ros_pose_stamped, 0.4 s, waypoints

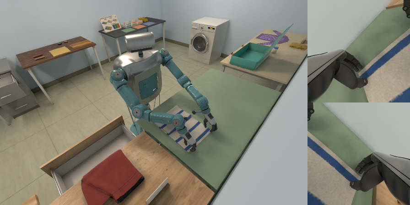R 686 -131 829, 0 0 -100, 100 -5 0, 33, tips 15 23 124, 21 71 125, 4 71 125. L 696 96 829, 0 0 -100, -100 4 0, 33, tips 15 -23 124, 21 -71 125, 4 -71 125. Base. Camera 963 -638 1745, -58 47 -67, 68 73 -7
right_pose: {position: {x: 0.6858, y: -0.1311, z: 0.8291}, orientation: {x: 0.726, y: 0.688, z: -0.001, w: 0.000}}
right_gripper: {position: 0.0334}
right_thumb: {thumb_x: 0.0150, thumb_y: 0.0228, thumb_z: 0.1242}
right_index: {index_x: 0.0208, index_y: 0.0710, index_z: 0.1251}
right_middle: {middle_x: 0.0043, middle_y: 0.0713, middle_z: 0.1252}
left_pose: {position: {x: 0.6956, y: 0.0956, z: 0.8287}, orientation: {x: -0.693, y: 0.721, z: -0.001, w: 0.002}}
left_gripper: {position: 0.0334}
left_thumb: {thumb_x: 0.0154, thumb_y: -0.0227, thumb_z: 0.1241}
left_index: {index_x: 0.0209, index_y: -0.0710, index_z: 0.1253}
left_middle: {middle_x: 0.0039, middle_y: -0.0711, middle_z: 0.1250}
base: {forward: 0.0000, left: 0.0000, turn_left: 0.000}

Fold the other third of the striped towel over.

right_pose: {position: {x: 0.6857, y: -0.1323, z: 0.8174}, orientation: {x: 0.726, y: 0.688, z: -0.001, w: 0.000}}
right_gripper: {position: 0.0333}
right_thumb: {thumb_x: 0.0152, thumb_y: 0.0225, thumb_z: 0.1238}
right_index: {index_x: 0.0209, index_y: 0.0715, index_z: 0.1251}
right_middle: {middle_x: 0.0047, middle_y: 0.0718, middle_z: 0.1253}
left_pose: {position: {x: 0.6958, y: 0.0958, z: 0.8171}, orientation: {x: -0.693, y: 0.721, z: -0.001, w: 0.002}}
left_gripper: {position: 0.0332}
left_thumb: {thumb_x: 0.0154, thumb_y: -0.0222, thumb_z: 0.1241}
left_middle: {middle_x: 0.0038, middle_y: -0.0710, middle_z: 0.1249}
